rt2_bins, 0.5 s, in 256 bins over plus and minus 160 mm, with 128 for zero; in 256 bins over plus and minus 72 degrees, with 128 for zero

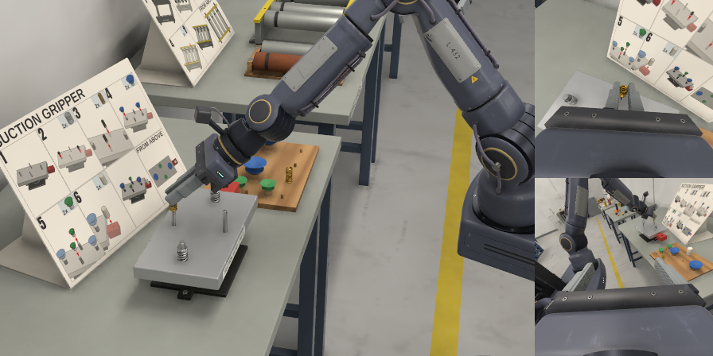R 394 -134 320, -13 95 -27, 98 8 -20, 110. L 551 542 149, 59 49 -64, 64 -77 0, 14. Camera -351 1575 951, 49 -72 -49, -82 -57 1

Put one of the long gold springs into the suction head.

0 128 128 128 128 128 128 0 128 128 118 128 128 128 236
